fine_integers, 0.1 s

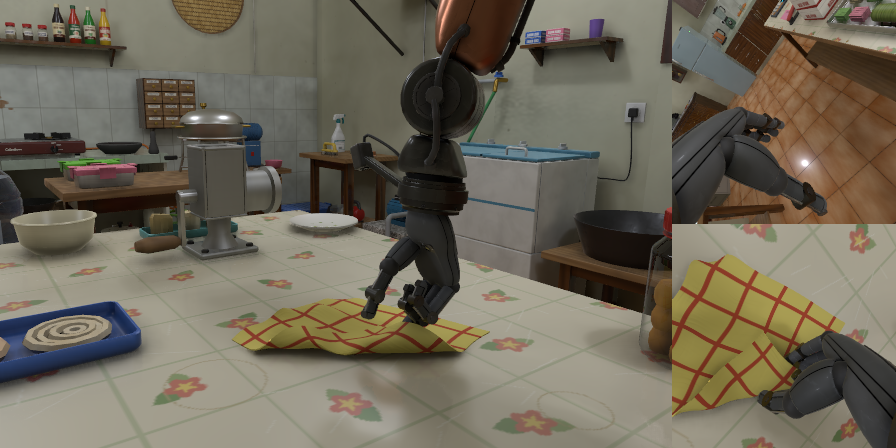R 113 -540 30, 68 -6 -73, -73 7 -68, 18, tips 13 18 105, 13 61 106, 5 37 63, -8 34 55. L 614 -6 243, 0 0 -100, -100 0 0, 81, tips 13 10 103, 18 -89 104, 3 -89 105, -11 -90 102. Camera 437 -160 232, -56 -80 -21, -82 57 1
11315,-54000,2990,-17072,18686,-7348,1828,1282,1813,10453,1276,6130,10571,515,3673,6263,-825,3373,5512,61388,-602,24285,-22214,22214,8,8060,1260,1028,10332,1776,-8899,10427,338,-8948,10526,-1057,-9014,10208

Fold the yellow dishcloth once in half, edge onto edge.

11221,-54024,3029,-17073,18686,-7352,1097,1282,2313,10453,1276,5530,10571,513,3675,6275,-824,3375,5503,61397,-606,24274,-22214,22215,6,8060,1260,1028,10332,1776,-8899,10427,338,-8948,10526,-1057,-9014,10208
